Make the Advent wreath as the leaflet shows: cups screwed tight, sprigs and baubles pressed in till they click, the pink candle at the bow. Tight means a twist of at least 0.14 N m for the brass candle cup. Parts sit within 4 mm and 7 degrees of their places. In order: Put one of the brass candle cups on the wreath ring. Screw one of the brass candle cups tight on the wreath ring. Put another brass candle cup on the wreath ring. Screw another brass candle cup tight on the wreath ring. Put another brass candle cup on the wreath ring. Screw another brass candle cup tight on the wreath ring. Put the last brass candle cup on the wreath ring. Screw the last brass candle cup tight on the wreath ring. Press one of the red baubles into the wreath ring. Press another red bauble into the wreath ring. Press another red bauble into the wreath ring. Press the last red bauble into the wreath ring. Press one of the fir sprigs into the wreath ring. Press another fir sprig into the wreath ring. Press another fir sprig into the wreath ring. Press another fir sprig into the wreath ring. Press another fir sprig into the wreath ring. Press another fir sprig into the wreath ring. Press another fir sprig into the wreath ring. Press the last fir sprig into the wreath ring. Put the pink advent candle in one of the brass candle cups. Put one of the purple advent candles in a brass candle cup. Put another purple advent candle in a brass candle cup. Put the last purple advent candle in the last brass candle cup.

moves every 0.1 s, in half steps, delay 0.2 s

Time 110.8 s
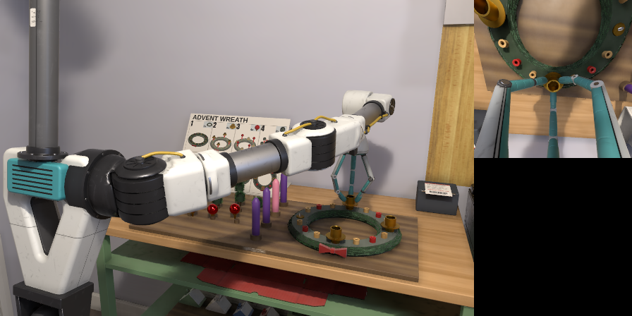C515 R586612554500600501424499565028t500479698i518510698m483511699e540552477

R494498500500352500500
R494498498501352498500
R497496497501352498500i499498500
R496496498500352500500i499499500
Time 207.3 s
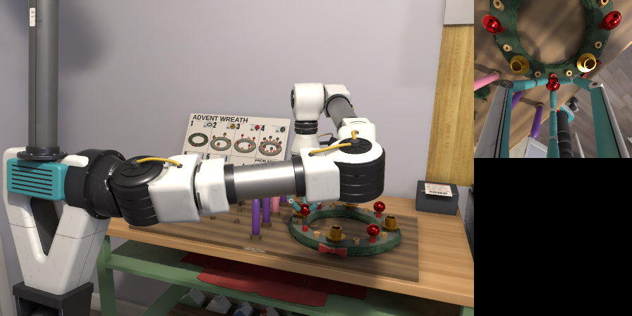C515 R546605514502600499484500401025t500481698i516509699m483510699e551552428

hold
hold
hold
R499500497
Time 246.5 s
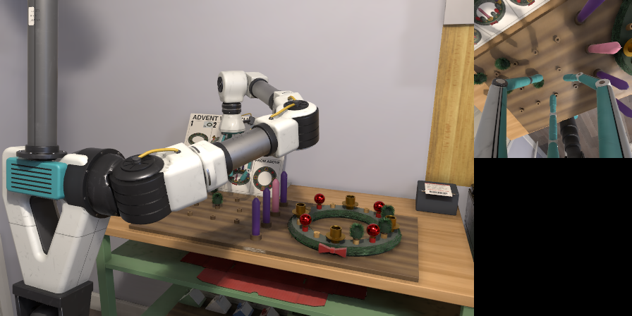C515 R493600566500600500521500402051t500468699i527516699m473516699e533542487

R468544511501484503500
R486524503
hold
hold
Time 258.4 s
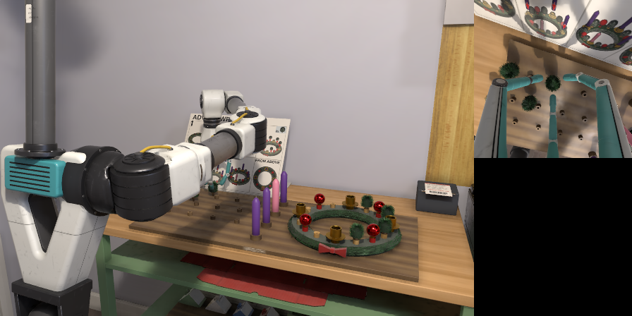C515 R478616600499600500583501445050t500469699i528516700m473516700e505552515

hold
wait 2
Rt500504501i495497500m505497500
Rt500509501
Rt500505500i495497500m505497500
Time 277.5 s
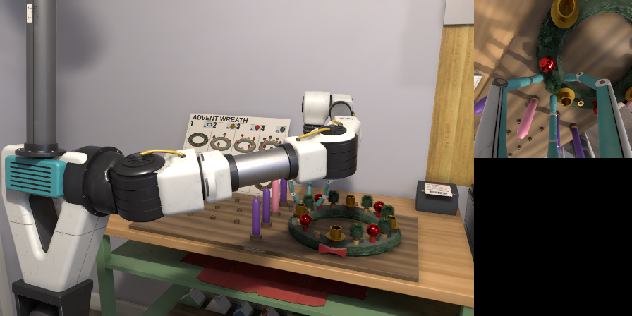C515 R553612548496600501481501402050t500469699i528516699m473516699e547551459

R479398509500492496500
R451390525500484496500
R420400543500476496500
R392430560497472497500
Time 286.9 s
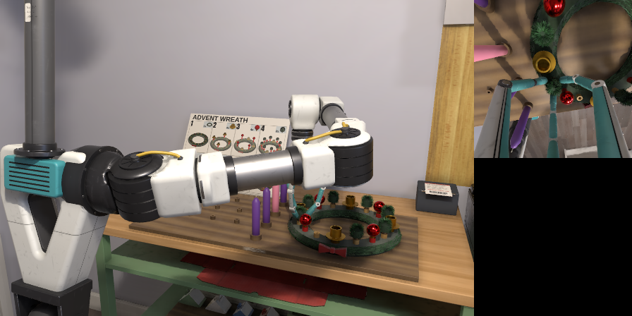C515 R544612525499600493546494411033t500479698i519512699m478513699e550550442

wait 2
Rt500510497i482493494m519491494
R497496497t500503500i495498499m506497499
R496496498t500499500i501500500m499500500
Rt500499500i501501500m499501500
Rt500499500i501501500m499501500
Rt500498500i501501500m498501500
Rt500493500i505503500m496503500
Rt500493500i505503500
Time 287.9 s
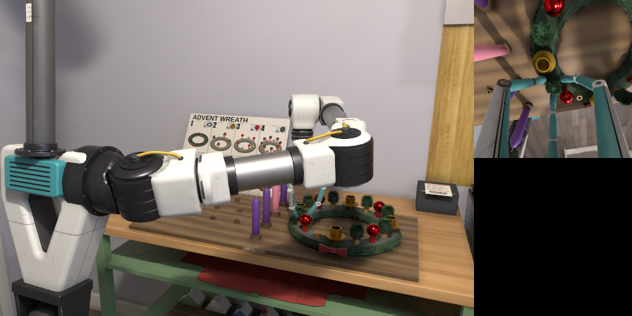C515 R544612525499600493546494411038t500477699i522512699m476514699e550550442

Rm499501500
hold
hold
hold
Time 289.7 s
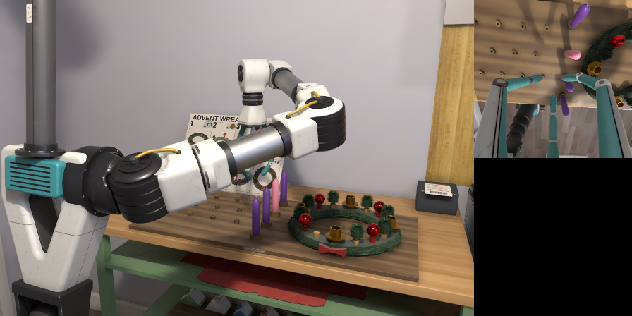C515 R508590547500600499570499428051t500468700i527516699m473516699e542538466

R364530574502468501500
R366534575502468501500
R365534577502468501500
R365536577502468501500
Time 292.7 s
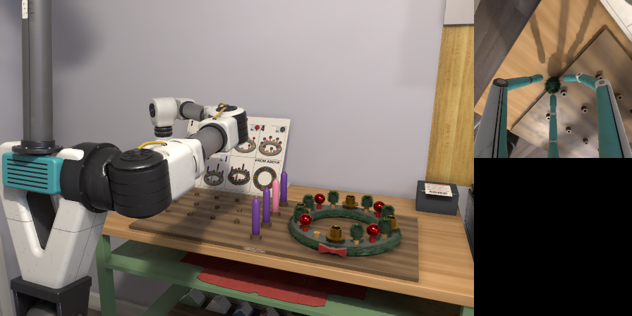C515 R438621591500600499598500480049t500469700i527515699m473516699e493550520

Rt500502500
Rt500509497i489494497m511493497
Rt500515495i481489494m520489493
Rt500516494i479488492m522488492
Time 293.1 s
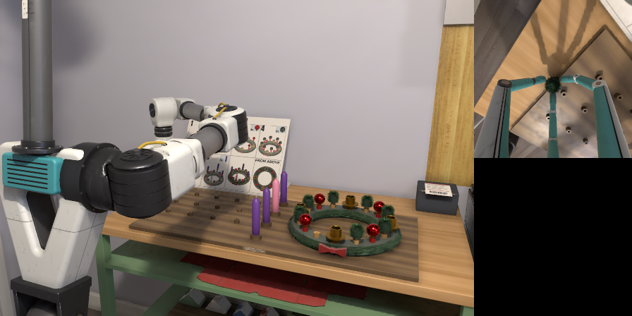C515 R438621591500600499598500480037t500475700i522513699m478513700e493550520

Rt500515495
Rt500514496i480487493
hold
hold
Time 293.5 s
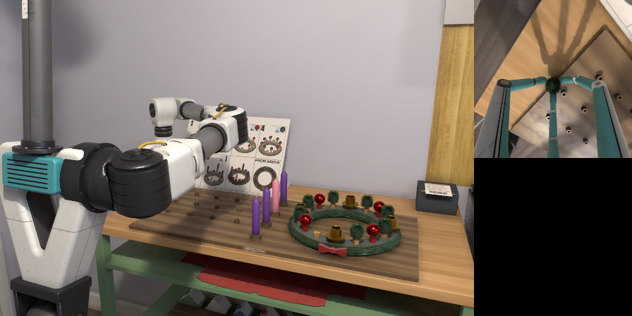C515 R438621591500600499598500480033t500478698i520512699m479512699e493550520

R498474499t500511498i484490495m517490495
R503448497m517490494
R521414485t500511497
R543396468
R574394446
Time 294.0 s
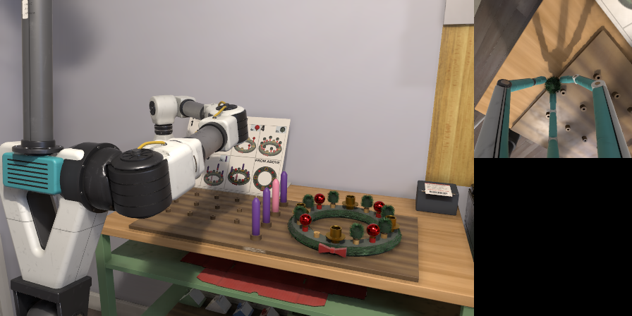C515 R438618591500600500598500480034t500477699i520512699m480512699e493548520

R594406428
R610426415
R616438411t500513496i482489493m519489493
R619446408t500515495i479488492m521488492
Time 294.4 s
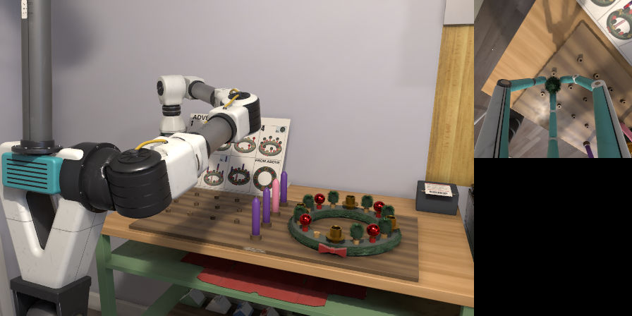C515 R449601583500600500598500480034t500477699i520512699m480512699e504540513

R619450408t500517495i477486491m524486491
R619456408
R621460409
R622466407e579496390
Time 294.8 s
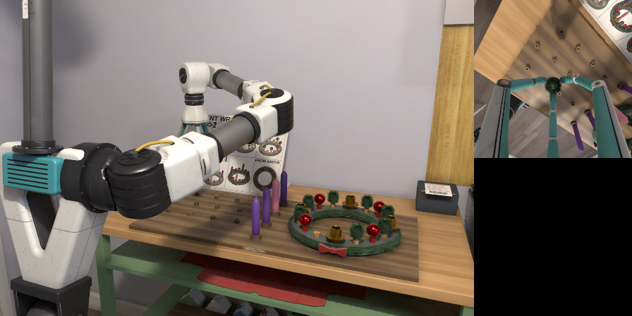C515 R469591567499600501598501480033t500477698i520512699m480512699e522537497

R623472405
R623478405
R621486404
R624490408
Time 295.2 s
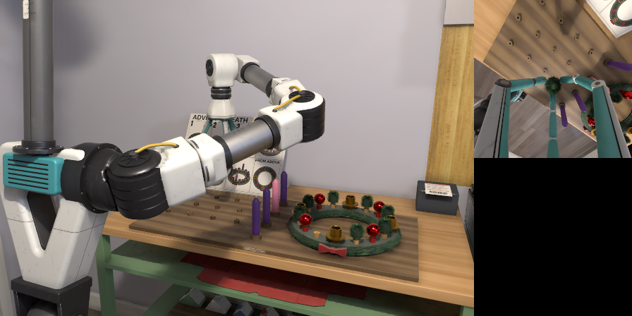C515 R491585551499600500598501480033t500477698i520512699m480512699e536536478

R624494406
R626500407
R627506405t500513497i480488493m520489493
R626514407t500510498i484490495m517491495
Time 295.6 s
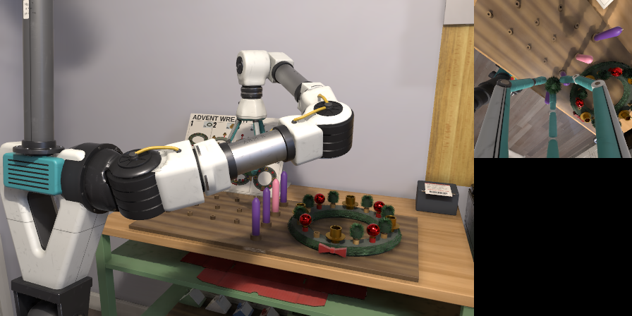C515 R512583535499600500598501480033t500477698i520512699m480512699e546540457

R624522408m517491494
R618542412t500511497
R608562419
R585582435
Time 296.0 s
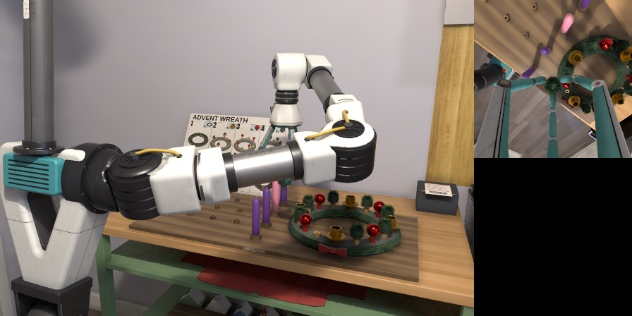C515 R535586518499600500598501480034t500477699i520511699m480511699e550546437

R558590452
R531582472
R512564487
R500536496
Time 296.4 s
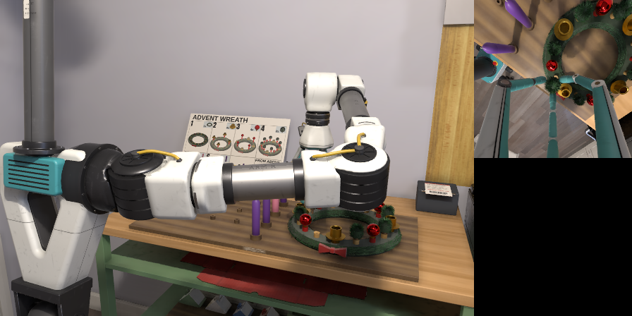C515 R551599506499600500598501480034t500477699i520511699m480511699e550553421

R496516498
hold
hold
hold
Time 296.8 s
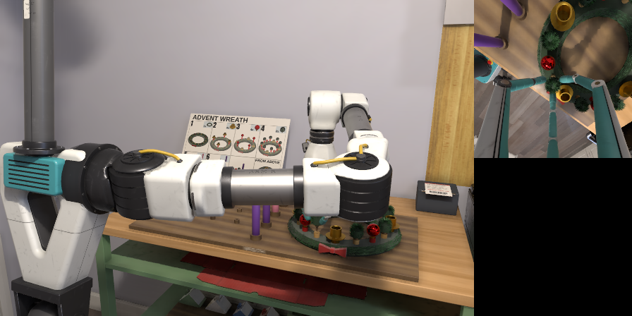C515 R553608504500600499598500480034t500477699i520511699m480511699e550556417

R498498499
R497500501
R497504501
R497506501
R498508499
R498508499
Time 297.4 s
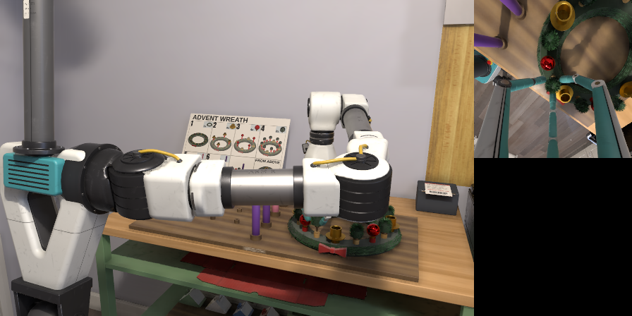C515 R553608504500600499598500480034t500477699i520511699m480511699e550556417

R498508499i483491494m516491495
R496508498
R496508498
R496510498
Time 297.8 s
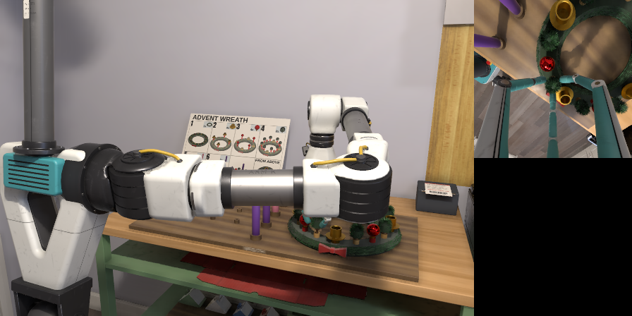C515 R553610504500600499598500480034t500477699i520511699m480511699e550556417

R496510498
R496510498
R496508498t500512497i482490494m518491494
R498498499t500515496i479488492m522488492
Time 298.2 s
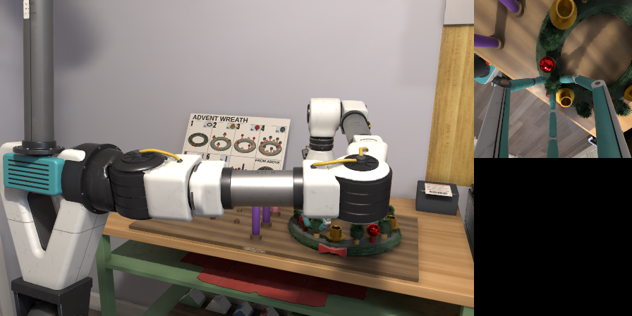C515 R553612504500600499598500480034t500477699i520511699m480511699e550557417

Ri477487492m523488492
hold
Rt500516496
R498498499
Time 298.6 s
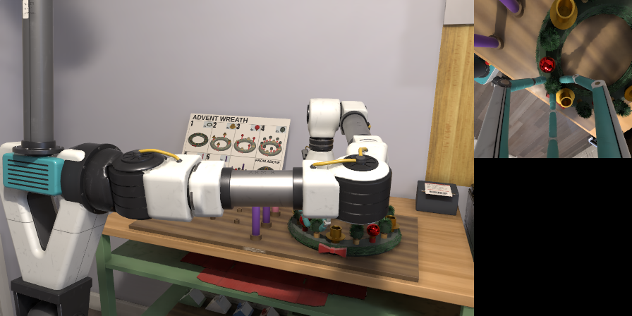C515 R553612504500600500598500480033t500477699i520511698m480511699e550557417

hold
Rt500512497i482490494m518490494
Rt500505499i493496498m507496498
Rt500499500i501500500m500501500
R500498500t500499500i501501500m499501500
Rt500499500i501501500m499501500
R498498499t500498500i502501500m498501500
Rt500496500i504502500m496502500
Rt500495500i504502500m496503500
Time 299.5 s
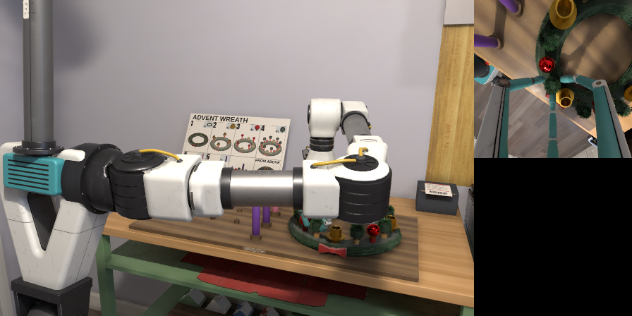C515 R553612504500600499598500480038t500474699i522512699m478512699e550557417

Rt500497500
hold
Ri501501500
hold
R496492498
R496472498
R496446500
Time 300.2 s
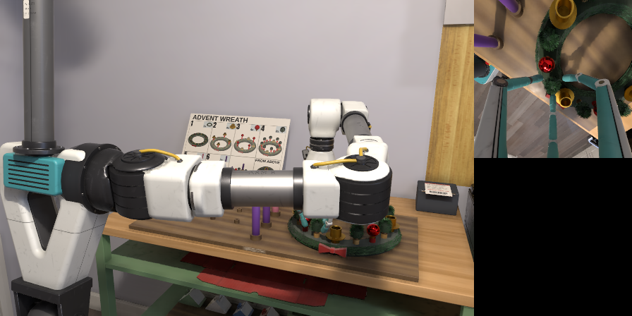C515 R553612504500600499598500480049t500469699i526515699m473515699e550557417

R491412511500506500500
R482386527500512500500
R468386563500518500500
R451406599500522500500
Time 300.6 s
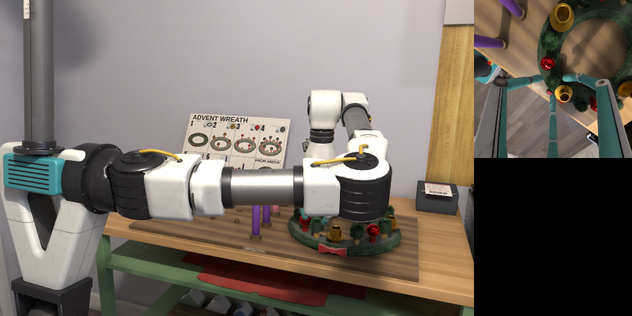C515 R553605505500600500598500480049t500469699i526515699m473515699e550555419

R437438628498526499500e492460637
R430464640499530497500e482456640
R428484641501532498500
R428498639501532498500
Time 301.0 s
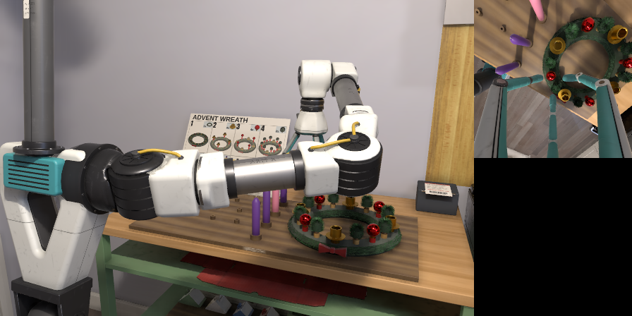C515 R546589519499600500595501468049t500469699i526515699m473515699e550549437

R433514628503530499500
R443524615501528498500e462484599
R458532582503524499500
R472534553503520499500
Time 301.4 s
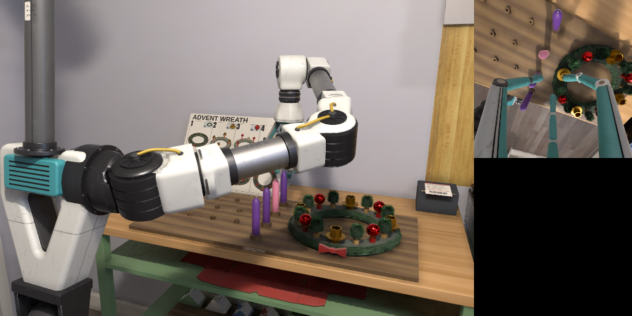C515 R535587544500600499587500451049t500469699i526515699m473515699e545543461

R484528524
hold
R497502501502502501500
hold
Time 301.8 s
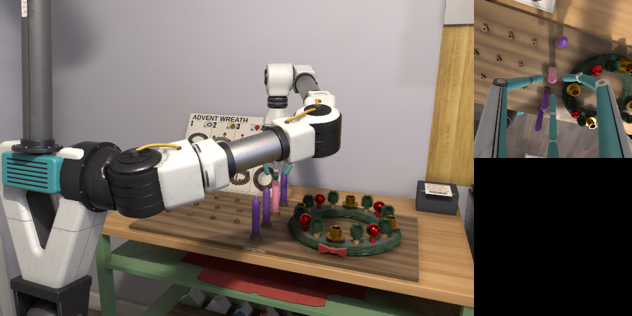C515 R530594556500600499580499440049t500469699i526515699m473515699e541543470

hold
R496528498t500501500m501499500
R494554498t500504500i497498500m504498500
R495564496
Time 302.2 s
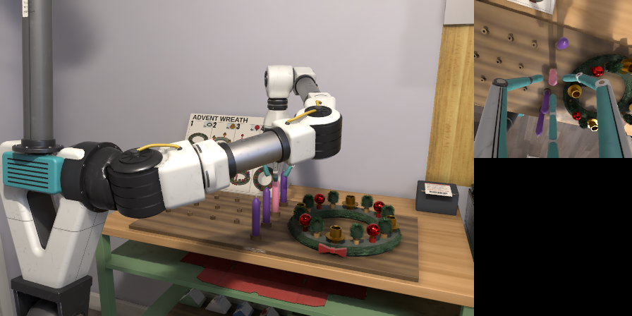C515 R530594556500600500580500439049t500469699i526515699m473515699e542543470

R497552497t500504500m504498500
R496528498t500501500m501499500
Rt500506499i493496499m507496498
Rt500501501i499500501m500500501
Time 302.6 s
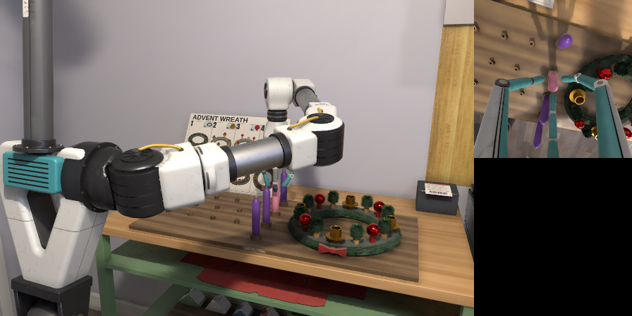C515 R529604556500600500580500439041t500473699i524514699m477513699e543547469

Rt500503500i497498500m504498500
Rt500498501i502501501m497502501
Rt500502500i499499500m502499500
Rt500505500i494497500m504498500
Ri496498500m504498500
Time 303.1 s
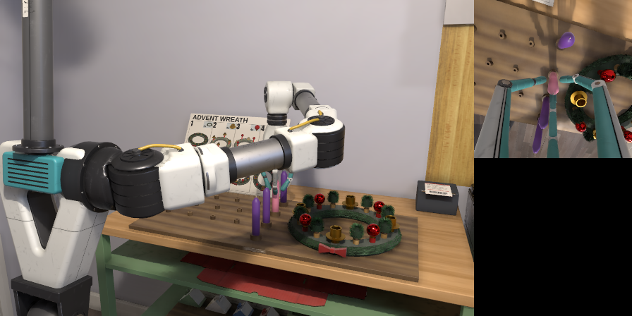C515 R529605556500600500580500439033t500477699i520512699m481511699e543548469

Rt500505500i496498500m504498500
Rt500504500i497498500m504498500
Ri496498500
Rt500504498i494497498m505497498
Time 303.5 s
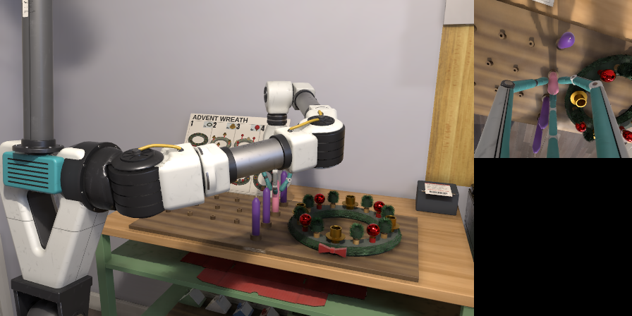C515 R529605556500600500580500439024t500482699i516509699m484509699e543548469

Rt500510496i487492495m513492495
Rt500516494i480488491m520488491
hold
Ri481489492
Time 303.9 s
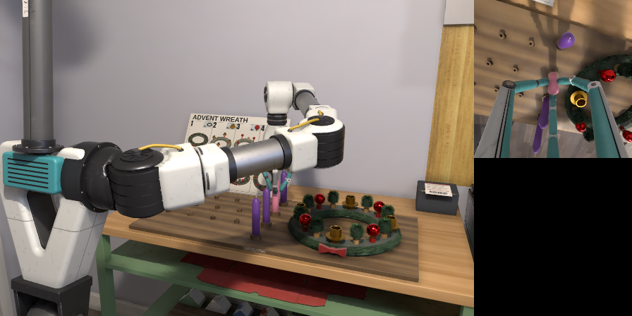C515 R529605556500600500580500439018t500485698i514508699m487508699e543548469

hold
Rm519490492
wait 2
R498472499
R502444496
R510408480
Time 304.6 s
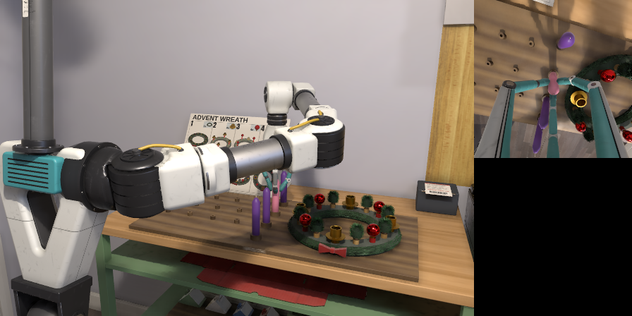C515 R529605556500600500580500439016t500486698i513508699m488507698e543548469

R522390457
R546394424
R565410397
R577434378
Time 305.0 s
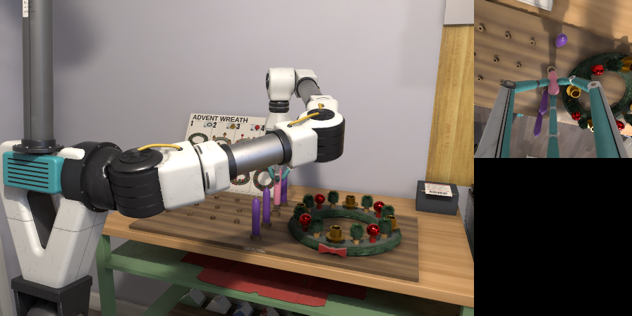C515 R531593553500600500580500440016t500486698i513508699m488508698e543544467

R579450370
R576466365
R575476362
R573490361
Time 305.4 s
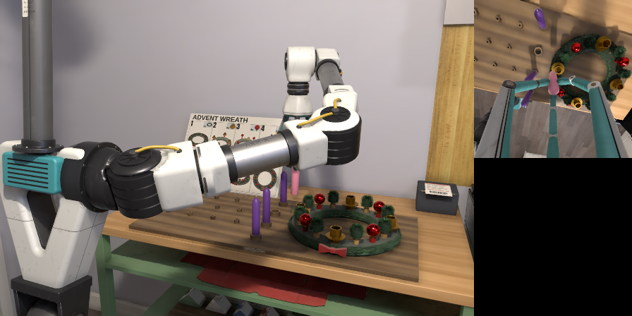C515 R543580534500600500580501439016t500486698i513508699m488507698e547542451

R570504364t500513496
R561522380
R551538402
R534548438
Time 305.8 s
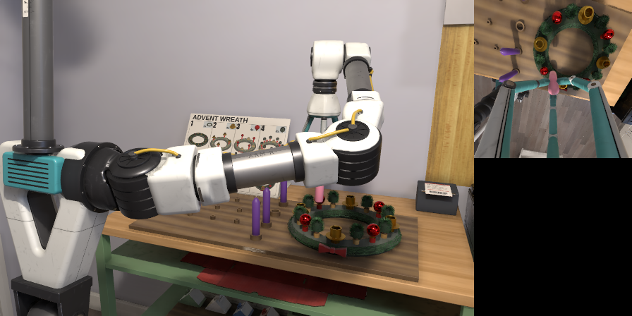C515 R556578510500600501580501439016t500486698i513508699m488507698e550545430

R516550470
R504534491
R497516497498500499500
R496502498
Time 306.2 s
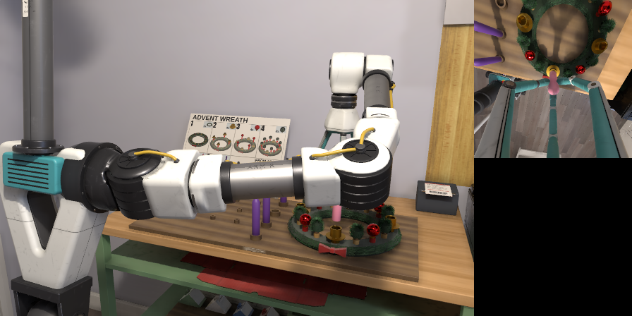C515 R564586497499600500580501440016t500486698i513508699m488507698e549550417

Re499494493
hold
hold
hold
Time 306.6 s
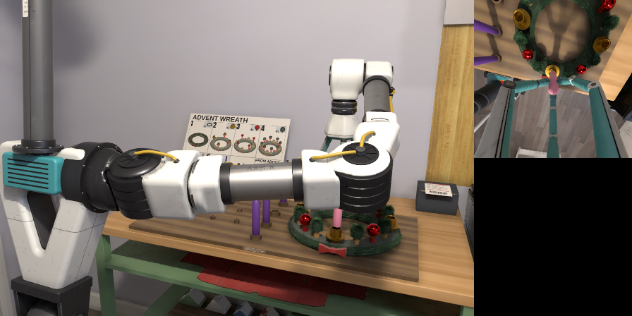C515 R564589497500600499580500440016t500486698i513508699m488507698e549551416

hold
R496500498
R494502498
R494506498
R494508500
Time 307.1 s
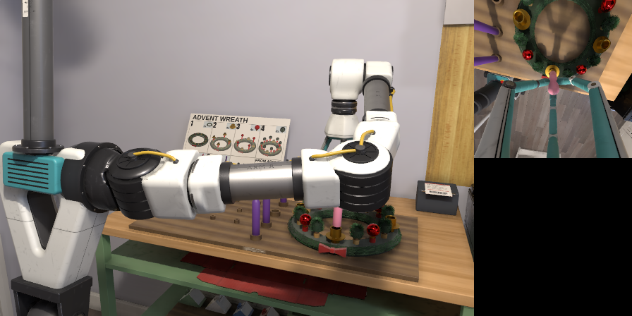C515 R564589497500600499580500440016t500486698i513508699m488507698e549550416

R496508500
R496508498
R496508498
R496508498i480488491
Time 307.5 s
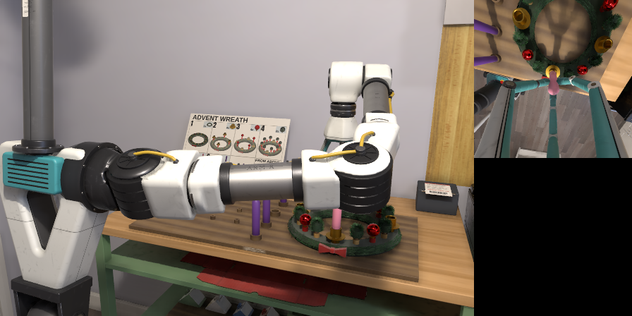C515 R563590497500600499580500440016t500486698i513508699m488507698e549551416

R496508498
R496508498
R496508498
R496510498
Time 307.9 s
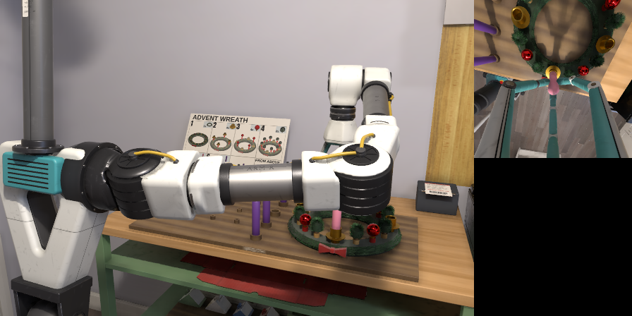C515 R563592497500600499580500440016t500486698i513508699m488507698e549552415

R498510499
R498510499
R498510499
R496508498
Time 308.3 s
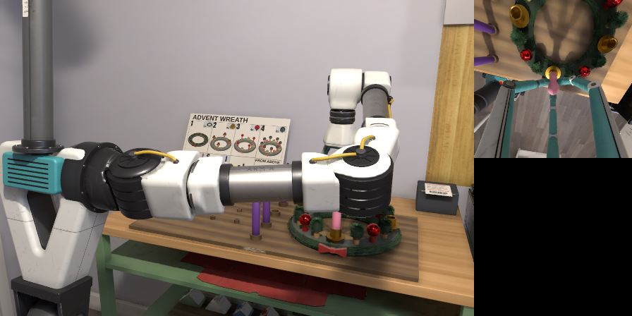C515 R563594497500600499580500440016t500486698i513508698m488507698e549552414

R496496498
hold
hold
hold
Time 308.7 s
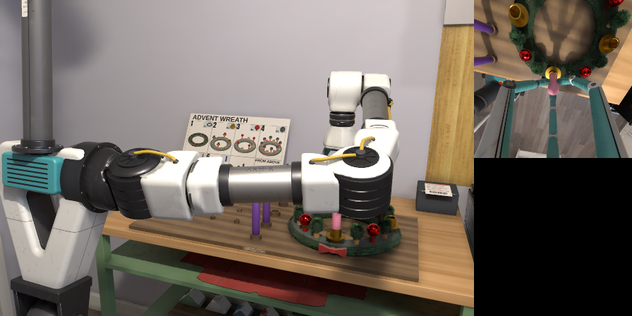C515 R563595497500600499580500440016t500486698i513508698m488507698e549552414

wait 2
Rt500512496i482489492m519491492
Rt500506499i491495497m509496497
R499496497t500499500i500500501m500500501
Ri501501500m499500500
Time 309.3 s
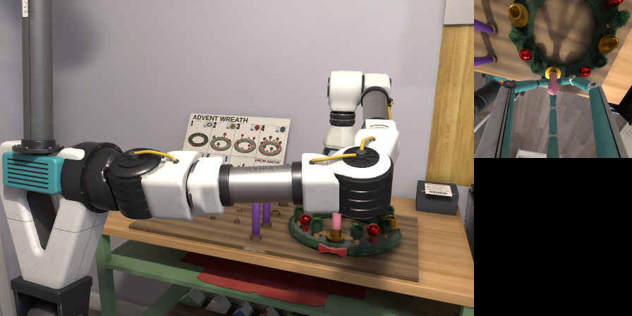C515 R563595497500600499580500440016t500486698i513508698m488507698e549552414

R498492499t500499500m499501500
R498474499t500498500i501501499m498501499
R496452500t500497500i502501500m497502500
R493436501t500493500i506503500m494503500
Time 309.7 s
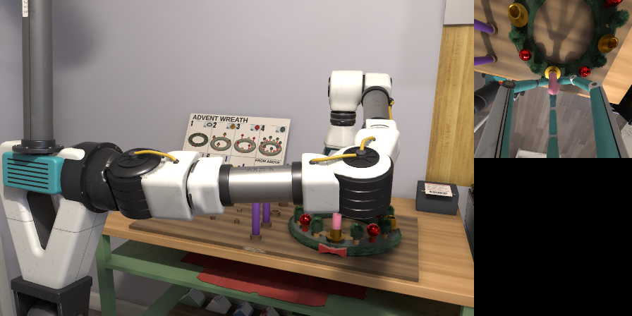C515 R563595497500600499580500440021t500484699i515509699m486508699e549552414

R492430503500502500500i505503501m495503501
R491428507500504500500t500496501m496502501
R487428510
R465426529501508498500i501500500
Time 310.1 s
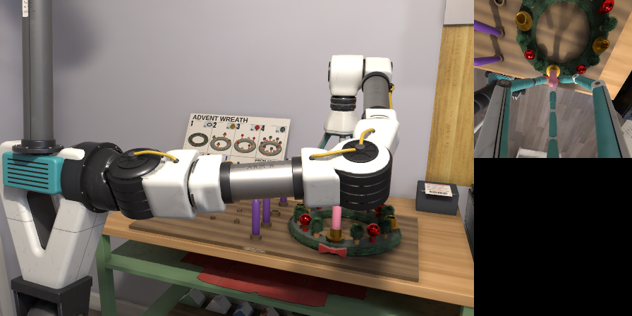C515 R563585497499600500579500439034t500477699i520512699m480512699e549550417

R436426552501512498500t500499500e491424544
R410452578500516500500e490432561
R398486592500518500500e490448567
R393524593500520500500e493472571
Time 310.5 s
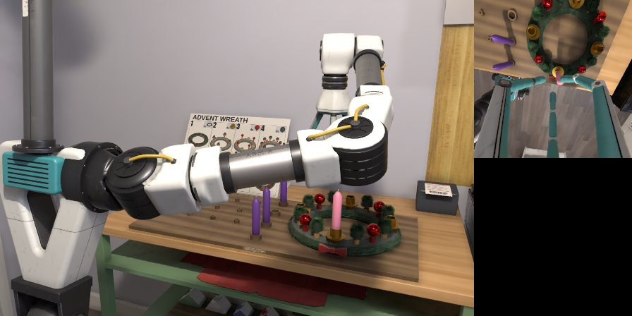C515 R557573503500600500576500435036t500475700i521512699m479512700e549541422

R394544591500520500500e494484569
R393558584502520501500
R394566580502520501500
R404570571502518501500
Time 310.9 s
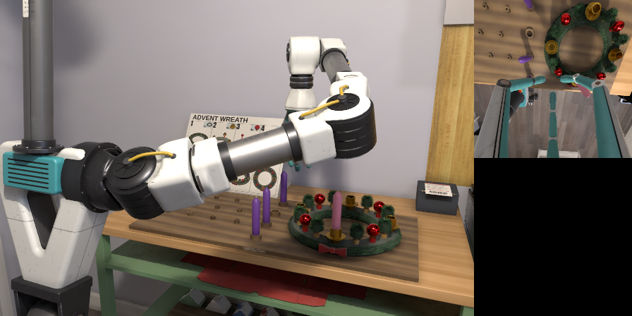C515 R539577520500600499568499427037t500475700i522512699m479512700e547533435

R420568560502516501500
R445560540502514501500
R467550523502512501500
R483532510
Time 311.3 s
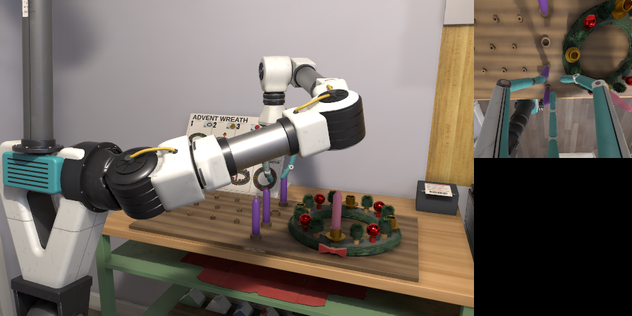C515 R524589532500600499560499420037t500475700i522512699m479512700e546532447

R492514503501504503500e501502498
Re502500496
R496498498
hold
